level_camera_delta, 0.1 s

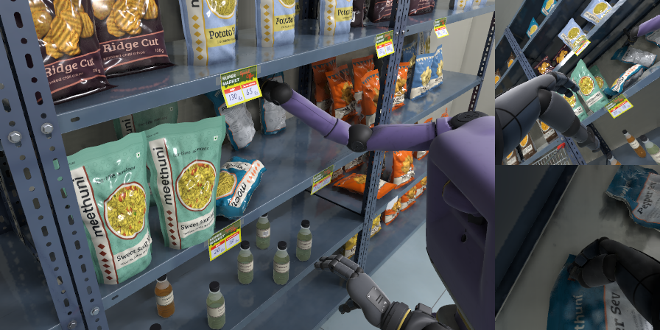R -60 349 1337, -98 -20 6, 3 15 99, 0, tips 22 44 102, 26 48 109, 7 48 109. L 165 573 578, -63 53 56, 42 85 -33, 83, tips 17 11 104, 26 -92 107, 7 -92 107. Camera 1547, 0 46 89, 100 1 0

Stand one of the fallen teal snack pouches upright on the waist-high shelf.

R501499499500500500500t498517490i500476485m500483491 L501499500500500500500
